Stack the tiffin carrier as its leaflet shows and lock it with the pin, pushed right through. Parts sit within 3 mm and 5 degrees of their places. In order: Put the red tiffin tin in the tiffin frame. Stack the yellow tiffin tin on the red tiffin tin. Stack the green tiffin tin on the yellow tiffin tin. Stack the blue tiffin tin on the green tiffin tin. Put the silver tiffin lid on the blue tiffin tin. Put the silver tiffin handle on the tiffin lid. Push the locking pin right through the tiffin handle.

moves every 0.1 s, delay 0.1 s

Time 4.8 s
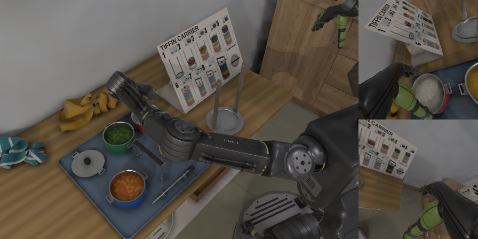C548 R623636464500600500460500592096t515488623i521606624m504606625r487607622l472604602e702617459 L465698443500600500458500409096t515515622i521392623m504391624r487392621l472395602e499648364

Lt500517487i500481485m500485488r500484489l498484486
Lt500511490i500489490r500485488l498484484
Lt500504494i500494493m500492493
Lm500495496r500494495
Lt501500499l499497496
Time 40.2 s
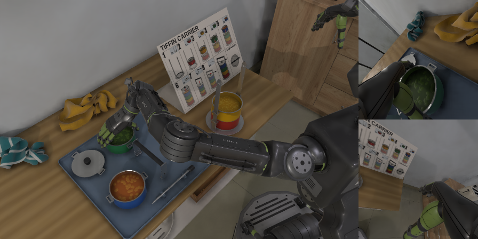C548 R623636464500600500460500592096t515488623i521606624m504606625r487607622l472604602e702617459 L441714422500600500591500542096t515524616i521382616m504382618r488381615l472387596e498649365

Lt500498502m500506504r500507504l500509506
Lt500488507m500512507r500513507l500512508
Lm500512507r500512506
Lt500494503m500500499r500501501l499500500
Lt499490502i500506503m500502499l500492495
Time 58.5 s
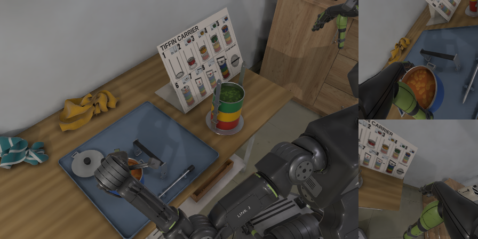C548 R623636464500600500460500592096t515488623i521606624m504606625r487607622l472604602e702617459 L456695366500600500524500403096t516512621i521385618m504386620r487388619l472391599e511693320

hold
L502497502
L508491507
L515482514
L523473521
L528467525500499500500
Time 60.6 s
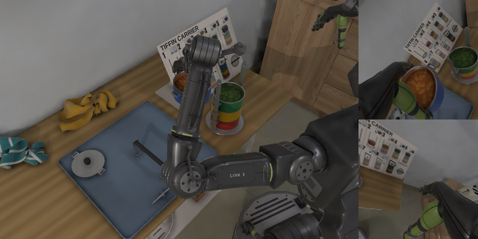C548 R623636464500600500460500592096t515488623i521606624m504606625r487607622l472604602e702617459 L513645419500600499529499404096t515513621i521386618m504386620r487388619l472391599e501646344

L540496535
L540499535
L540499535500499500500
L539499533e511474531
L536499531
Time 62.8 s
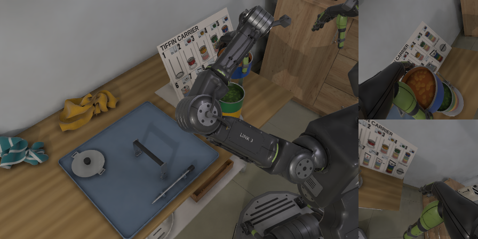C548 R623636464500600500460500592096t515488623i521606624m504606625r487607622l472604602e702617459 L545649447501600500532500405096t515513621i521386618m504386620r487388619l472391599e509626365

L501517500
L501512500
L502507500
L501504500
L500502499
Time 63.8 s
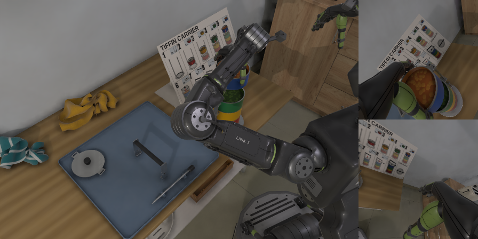C548 R623636464500600500460500592096t515488623i521606624m504606625r487607622l472604602e702617459 L545659447501600500532499405096t516513621i521386618m504386620r487388619l472391599e507630365

hold
L501507500
L501518500501500500500
L500525499501501500500
L499526499501501500500e492514498
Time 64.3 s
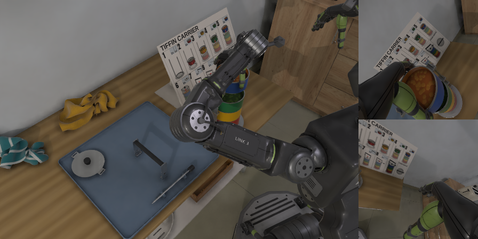C548 R623636464500600500460500592096t515488623i521606624m504606625r487607622l472604602e702617459 L545666447501600501532500405096t515513621i521386618m504386620r487388619l472391599e505632364

L500521499
L501513500
L501509499
L501507499
hold
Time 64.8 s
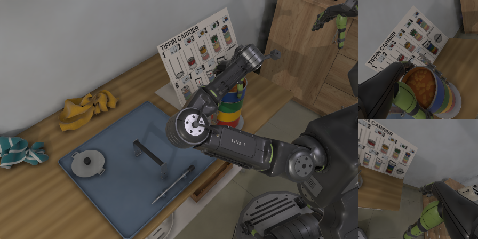C548 R623636464500600500460500592096t515488623i521606624m504606625r487607622l472604602e702617459 L545675447501600501531501405096t516513621i521386618m504386620r487388619l472391599e503636364

hold
L500501500t500488503i499512505m500505501
Lt500496501i500504502m500502500
Lt500501499i500499499m500499499r500499499l500499499
Lt500503498i500497497m500496497r500496498l500497498
Lt499504498i500496497m500495497r500495497l500495496
hold
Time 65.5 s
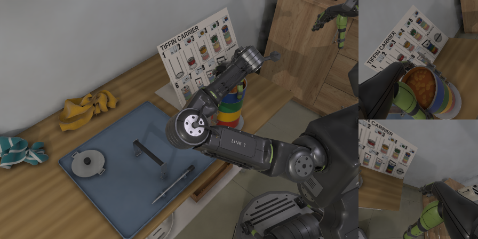C548 R623636464500600500460500592096t515488623i521606624m504606625r487607622l472604602e702617459 L545676447501600501531501405096t516516619i521383616m504383618r487385617l472388597e503636364

Lt499504498m500499499r500494496l500495495
Lt502507497i500501501m500499500l500496496
Lt501507497i500500501
Lt499505498l499497497
L501496500t499502499
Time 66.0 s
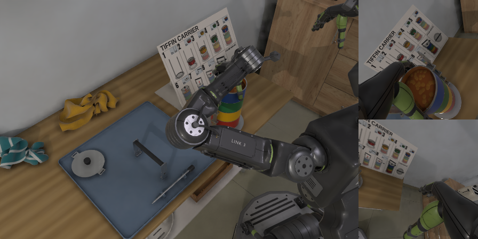C548 R623636464500600500460500592096t515488623i521606624m504606625r487607622l472604602e702617459 L545676447501600501531501405096t516525616i521381616m504380617r487379613l473386595e503636364

L501485500t499501499
L501472500
L501459500e507487501
L498450499500499500500e508485501
L488451493500495500500e507487495
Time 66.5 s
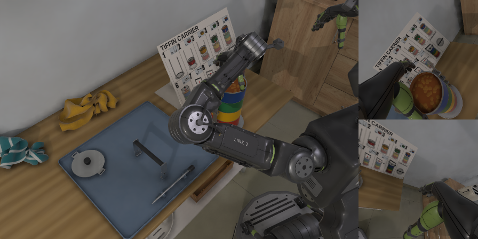C548 R623636464500600500460500592096t515488623i521606624m504606625r487607622l472604602e702617459 L544659447501600501532501405096t515526615i521381616m504380617r487379613l473386595e506631364

L476460485500490500500e504493488
L464476478500485500500l499497497e498504481
L456491474500482500500e494512477
L453501473500481500500e492517477
L453506473499480501500e492520478
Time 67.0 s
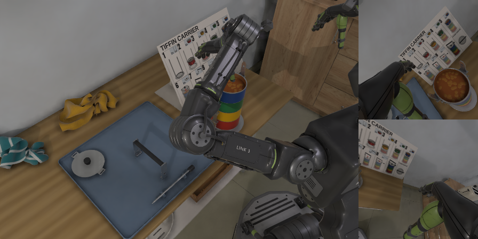C548 R623636464500600500460500592096t515488623i521606624m504606625r487607622l472604602e702617459 L525648435501600502557501418096t515526615i521381616m504380617r487379613l472386595e505634354

L454511476499480501500
L455513479499481501500
L455516481499481500500
L455519483499481500500
L454522484500481501500
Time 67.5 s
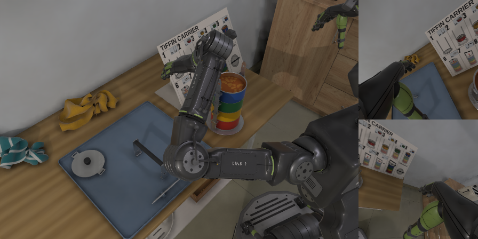C548 R623636464500600500460500592096t515488623i521606624m504606625r487607622l472604602e702617459 L499656423501600501582500443096t515526615i521381616m504380617r487379613l472386595e501645345

L455524485500481501500
L456524486499480501500
L456524486499480501500
L456524485499481501500
L455525485499481501500
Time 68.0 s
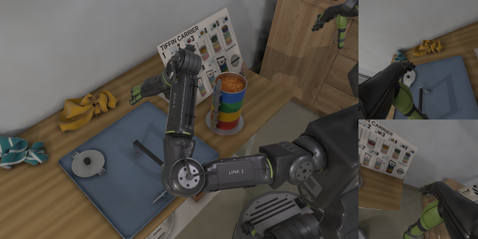C548 R623636464500600500460500592096t515488623i521606624m504606625r487607622l472604602e702617459 L475670415501600501597500477096t515526615i521381616m504380617r487379613l472386595e500655340

L455525486500481501500
L455525486500481501500e498510501
L456525486500481501500e498507503
L455525487500481501500e498502506
L455524487500481501500e498498509
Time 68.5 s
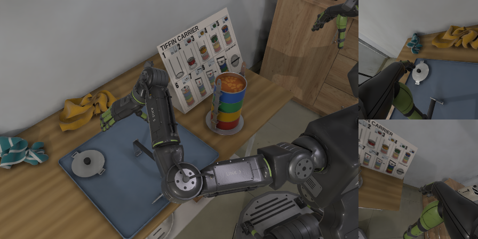C548 R623636464500600500460500592096t515488623i521606624m504606625r487607622l472604602e702617459 L450684407501600501599499513096t515526615i521381616m504380617r487379613l472386595e499659341

L455524486499481501500e497496514
L455524486499481501500
L456524486500481501500
L457524487500481501500
L459522488500482501500e499488539
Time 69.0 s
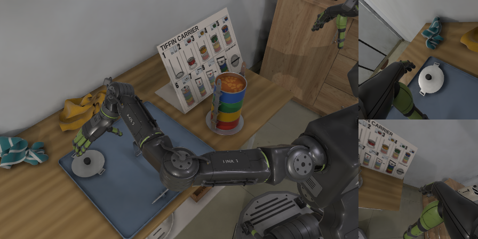C548 R623636464500600500460500592096t515488623i521606624m504606625r487607622l472604602e702617459 L425698398501600499588499547096t515526615i521381616m504380617r487379613l472386595e498655352

L468516492500486502500e500490538
L478508495500491502500
L489504498501496501500
L497500500501498501500
hold
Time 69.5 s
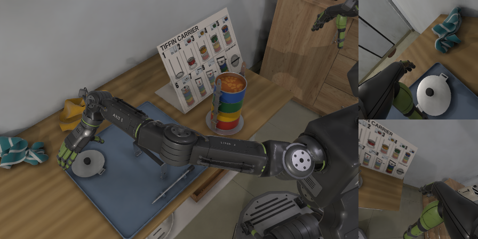C548 R623636464500600500460500592096t515488623i521606624m504606625r487607622l472604602e702617459 L414704395501600500580500560096t515526615i521381616m504380617r487379613l472386595e497654365

hold
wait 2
L501499500
Lt500497502i501503503m500502501r500510503l499497498
Lt500493505i502508506m501506504r500544503l500519510
Lt501489507i502511507m502510507r501573479l504556506
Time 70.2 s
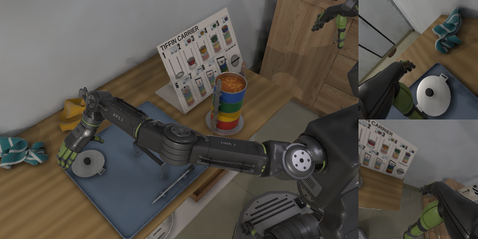C548 R623636464500600500460500592096t515488623i521606624m504606625r487607622l472604602e702617459 L414704395500600500580500560096t515525616i522382617m504381618r487385615l472385594e497653365

Lt501489506i501511506m502511507r502566454l507573479
Lt502493503r500535456l506552455
Lt500496502r501509473l503520463
Lr501501494l500502482
Lr501500498l501500495
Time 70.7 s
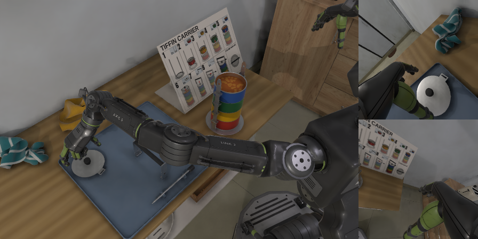C548 R623636464500600500460500592096t515488623i521606624m504606625r487607622l472604602e702617459 L414704395500600500580500560096t516513623i523394624m506393625r489460570l479461564e497653365

L501503500t499483502i500511501m500512500r500500497l500500497
L502511501i500512501
L502517501500501500500t500486501i501512500m500512500e500499502
L502519502t500491500i501510500m500512500r500500499e500499504
L501516502t500490499i500511500m500512500e500502504
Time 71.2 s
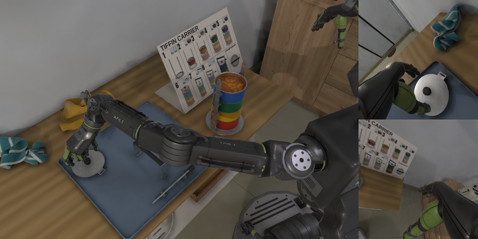C548 R623636464500600500460500592096t515488623i521606624m504606625r487607622l472604602e702617459 L414710395500600500580500560073t515495625i524408625m506407625r490460566l478461560e497654366

L501514500t500489500i500512500m500512500
L501509499t500496500i500506500
L501504499t500494500i500503500r500500499l501499499
Lt500498500i500504500m500504500r500499500l501500500
Lt500497500
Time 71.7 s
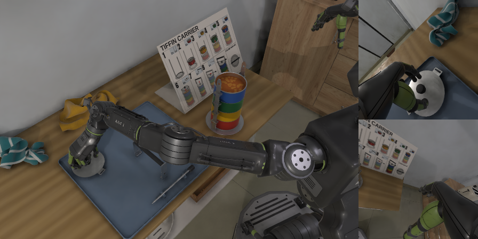C548 R623636464500600500460500592096t515488623i521606624m504606625r487607622l472604602e702617459 L414716396500600500580500560049t515484625i524420626m506420625r490460566l479461559e497655366

Lt501492499i500506499m500506499r500500499l500500499
Lt500500499i500501500m500501500r501500500l500499500
Lt500501500r500501500l500499500
L501498500r500500501l500500501
hold
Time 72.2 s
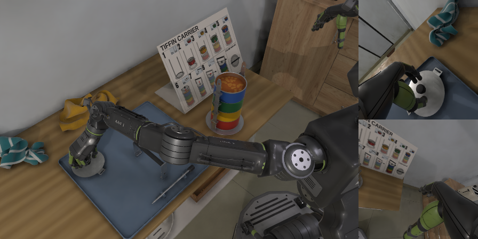C548 R623636464500600500460500592096t515488623i521606624m504606625r487607622l472604602e702617459 L414715396500600500580500560044t515483624i524424626m506424625r490460566l479461560e497655366

L502498500
hold
hold
Lt500493500i500506500m500506500
Lt500487500i500512500m500512500
Lt500487500i500513500m500512500
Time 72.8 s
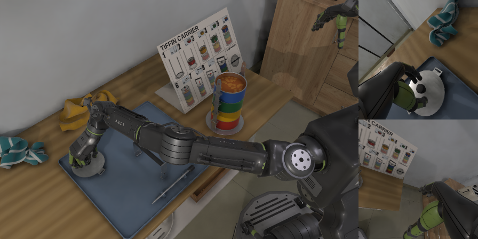C548 R623636464500600500460500592096t515488623i521606624m504606625r487607622l472604602e702617459 L415715396500600500580500560032t515477625i524430626m506429626r490460567l478461560e497655366

Lt500489500m500511500
Lt500494498i499504499m500504499r500500499l501500499
Lt501485495i499508497m500507497r500500497l501500497
Lt502475490i498512495m500511494
Lt503474489i498513495m500512494r500500497l501500497
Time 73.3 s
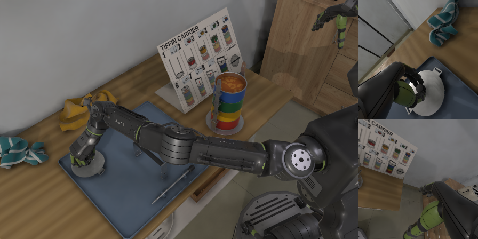C548 R623636464500600500460500592096t515488623i521606624m504606625r487607622l472604602e702617459 L415715396500600500580500560015t515468624i524438625m506437625r490460564l479461558e497655366

L501498500i498513496m499513495r500500497l501500497
Lt503475490r500500497
Lt502479492i498511496m499511495r500500497l500500498
Lt501484495i498509497m500509496r500500497l500500498
Ll500500498
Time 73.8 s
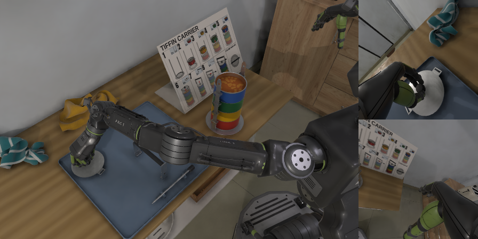C548 R623636464500600500460500592096t515488623i521606624m504606625r487607622l472604602e702617459 L415715396500600500580500560014t515467624i524439625m505438625r490460560l479461554e497655366

Lr500499497l500499498
Lt502482494
L501496500
L501488500
L501477501r499499499l500499499
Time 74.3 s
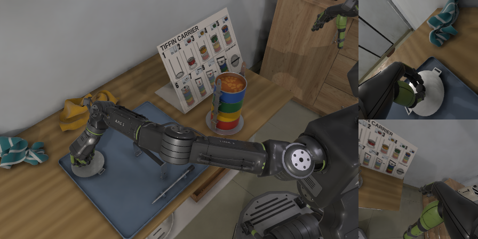C548 R622636464500600500460500592096t515488623i521606624m504606625r487607622l472604602e702617459 L414714396500600500580500560015t515468624i524439625m505438625r490460557l479460552e497654366

L501467500
L502463500t502481493r500498499
L502469500t502478492i498510496m500511495
L501478500t502476491i498512496m500512495r500498499
L501488500t502475490m500513494
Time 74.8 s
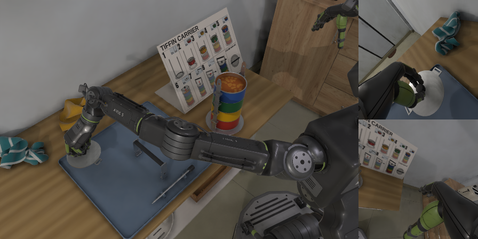C548 R623636464500600500460500592096t515488623i521606624m504606625r487607622l472604602e702617459 L415698396500600500580500560014t515468624i524439625m505438625r490457556l478459551e499649367

hold
hold
hold
L512492502500504501500
L524484505500509501500
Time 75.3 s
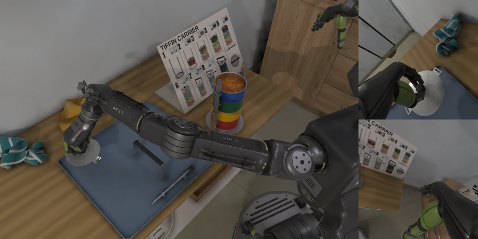C548 R622636464500600500460500592096t515488623i521606624m504606625r487607622l472604602e702617459 L416697397500600500582500558014t515467624i524439625m505438625r490457556l478459551e499648364

L535477508500513500500
L542473510500516499500
L546472511500518500500
L547471511500519500500
L546470511499519499500
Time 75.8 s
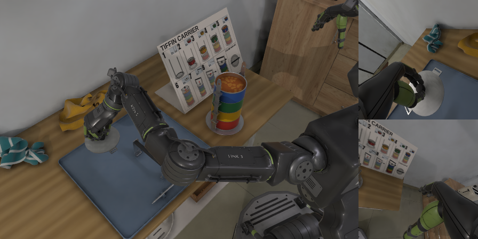C548 R623636464500600500460500592096t515488623i521606624m504606625r487607622l472604602e702617459 L438683402498600500595501531014t515467624i524439625m505438625r490457556l478459551e501648344

L547470511499519499500
L547471511500518499500
L547470512500518499500
L547470512500519499500
L546471512500519499500e502495499
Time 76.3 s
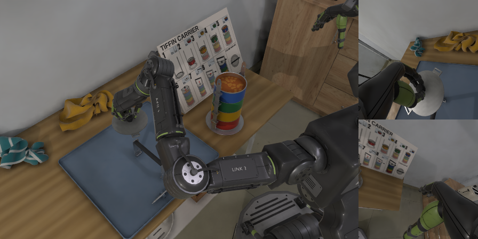C548 R623636464500600500460500592096t515488623i521606624m504606625r487607622l472604602e702617459 L463667409498600501600502497014t515467624i524439625m505438625r490457556l478459551e503648337

L547472513499519499500
L548473514499519499500
L549474515500519499500
L548476517500519499500
L548479519500519499500
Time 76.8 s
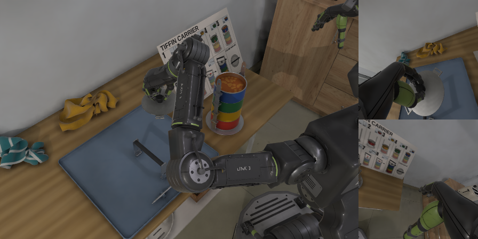C548 R623636464500600500460500592096t515488623i521606624m504606625r487607622l472604602e702617459 L488654416498600501593502463014t515467624i524439625m505438625r490457556l478459551e505640338

L549482520500519499500
L549486522500519499500
L548489525500520499500
L548494528500520499500e506482516
L548498530500519499500e506483520
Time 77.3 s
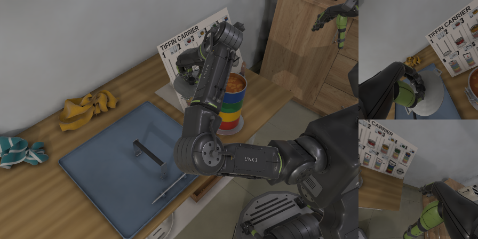C548 R623636464500600500460500592096t515488623i521606624m504606625r487607622l472604602e702617459 L514647428499600501574502432014t515467624i524439625m505438625r490457556l478459551e510628344

L548500531500519499500
L547500531500519499500
L546500530500518499500
L544500528501517499500
L535500522501514499500t502477491
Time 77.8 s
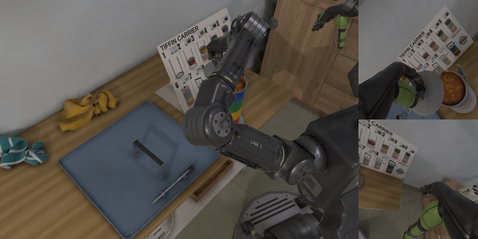C548 R623636464500600500460500592096t515488623i521606624m504606625r487607622l472604602e702617459 L538648444499600501547502412014t515467624i524439625m505438625r490457556l478459551e515618355

L524499515500509499500e503495516
L513499508500505499500e500499510
Le499500503
L501499501
L500499500501500499500
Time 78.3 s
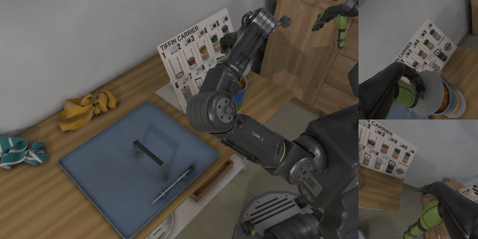C548 R623636464500600500460500592096t515488623i521606624m504606625r487607622l472604602e702617459 L544648448499600501539501408014t515467624i524439625m505438625r490457556l478459551e516616360

hold
hold
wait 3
L500500500
hold
hold
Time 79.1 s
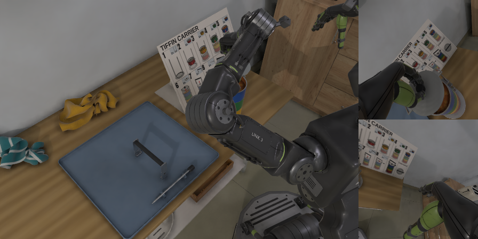C548 R623636464500600500460500592096t515488623i521606624m504606625r487607622l472604602e702617459 L544648448500600502539502408014t515467624i524439625m505438625r490457556l478459551e516617359

hold
L501502500
L501505499
L501506499
L501505499
L502505500
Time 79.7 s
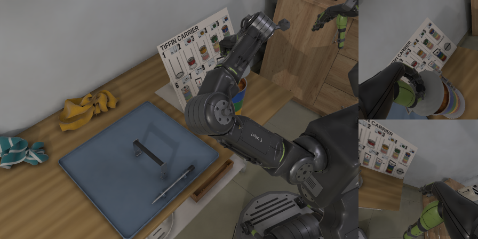C548 R623636464500600500460500592096t515488623i521606624m504606625r487607622l472604602e702617459 L544651448500600502539502408014t515467624i524439625m505438625r490457556l478459551e515618359

L502504501
L500503500
L498502498
L499504498
L500505500
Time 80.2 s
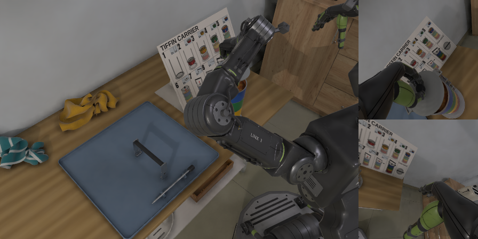C548 R623636464500600500460500592096t515488623i521606624m504606625r487607622l472604602e702617459 L544653447500600502539502408014t515467624i524439625m505438625r490457556l478459551e514618359

hold
hold
hold
L501509500500500499500
L501520501500500498500
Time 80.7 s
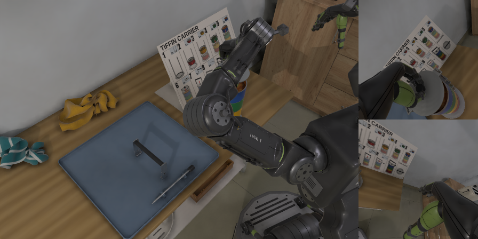C548 R623636464500600500460500592096t515488623i521606624m504606625r487607622l472604602e702617459 L544655448500600502539502408014t515467624i524439625m505438625r490457556l478459551e514619359

L500522500
L500517500500500499500
L501513500t501477491i498513495
L501510500
L501505500
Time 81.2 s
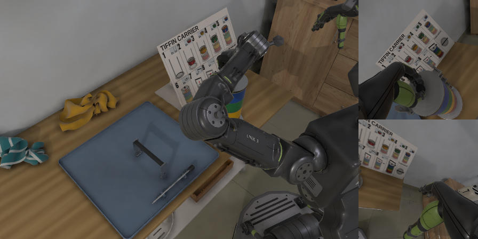C548 R623636464500600500460500592096t515488623i521606624m504606625r487607622l472604602e702617459 L544665448502600502539501408014t515467624i524440625m505438625r490457556l478459551e512622359

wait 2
Lt500482494i497509497m500510496
Lt500494498i499503499m500503499
Lt500501500i500499500m500499500
Lt500503500i501497500m500497500
Lt500505500i501495500m500495500
Lt500516500i501484500m500484500r500502504l500500503
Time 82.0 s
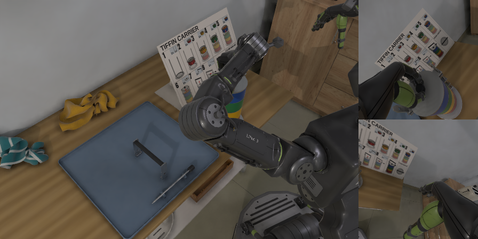C548 R623636464500600500460500592096t515488623i521606624m504606625r487607622l472604602e702617459 L545665448502600502539501408019t515470624i525437625m505435625r490457556l478459551e512622359

Li499486500m501485500l500501503
Lt500510500m501491500r500502507l501502506
Lm501499500r500500504
Lr500500504l500500503
Lr500500502l500500502
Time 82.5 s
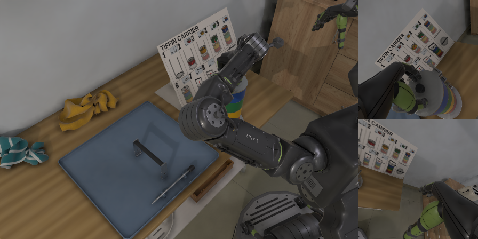C548 R623636464500600500460500592096t515488623i521606624m504606625r487607622l472604602e702617459 L545666448502600502539501408048t515485624i524422625m506421625r490459563l479461557e512622359

Lr500500502l500500502
L500497500r500500502
L500487500
L499474499500501500500r500501501
L494463494500503500500e501500494
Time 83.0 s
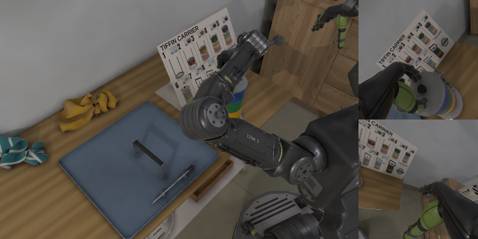C548 R623636464500600500460500592096t515488623i521606624m504606625r487607622l472604602e702617459 L544660448502600502539501408048t515485624i524422625m506422625r490459566l479461559e513620358

L486460487500506500500
L473471477499511500500
L462485470499516500500
L458497467500518500500
L458505466500518501500
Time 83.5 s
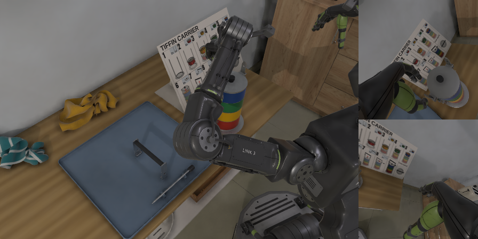C548 R623636464500600500460500592096t515488623i521606624m504606625r487607622l472604602e702617459 L529648435503600501517501401048t515485624i524422625m506422625r490460566l479461559e506633347

L459512467500518501500
L460517469499518501500
L461521471499518501500
L462525473499518501500
L463529474500518501500
